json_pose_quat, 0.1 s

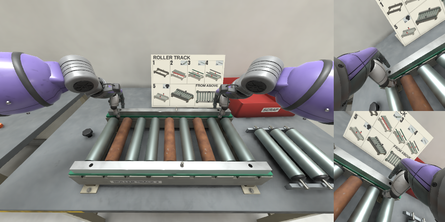R 574 -218 912, 0 0 -100, 100 0 0, 27, tips 15 17 124, 15 76 125, 6 43 74, -10 40 66. L 575 200 914, 0 0 -100, -100 0 0, 28, tips 15 -17 124, 15 -76 125, 7 -44 74, -10 -40 66. Base. Head 0 39. Camera 201 0 1212, 78 0 -63, 0 -100 0
{"right": {"position": [0.574, -0.218, 0.912], "rotation": [0.001, 0.707, 0.708, 0.001], "gripper": 0.027, "thumb": [0.015, 0.017, 0.124], "index": [0.015, 0.076, 0.125], "middle": [0.006, 0.043, 0.074], "ring": [-0.010, 0.040, 0.066]}, "left": {"position": [0.575, 0.200, 0.914], "rotation": [0.000, 0.706, -0.708, 0.001], "gripper": 0.028, "thumb": [0.015, -0.017, 0.124], "index": [0.015, -0.076, 0.125], "middle": [0.007, -0.044, 0.074], "ring": [-0.010, -0.040, 0.066]}, "base": [0.000, 0.000, 0.000], "head": [0.001, 0.678]}

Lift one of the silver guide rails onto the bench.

{"right": {"position": [0.574, -0.219, 0.910], "rotation": [0.002, 0.707, 0.707, 0.001], "thumb": [0.015, 0.017, 0.125], "index": [0.015, 0.077, 0.126], "middle": [0.006, 0.043, 0.075]}, "left": {"position": [0.575, 0.201, 0.911], "thumb": [0.016, -0.017, 0.124], "index": [0.015, -0.077, 0.125], "ring": [-0.010, -0.039, 0.066]}}
